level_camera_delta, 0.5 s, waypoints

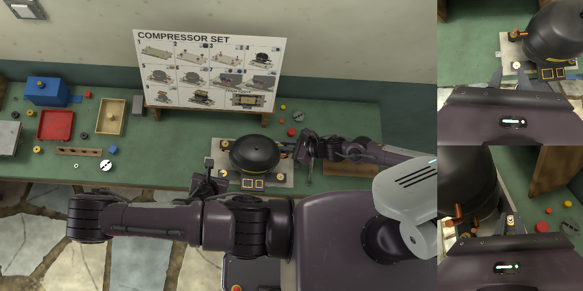R 225 1282 434, -69 67 29, 38 -1 93, 14. L -14 1210 308, 13 82 56, 97 -1 -23, 32. Base. Camera 1339, 0 95 32, 100 0 0

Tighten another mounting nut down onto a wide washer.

R502499498500492500506 L500500499 B500500500
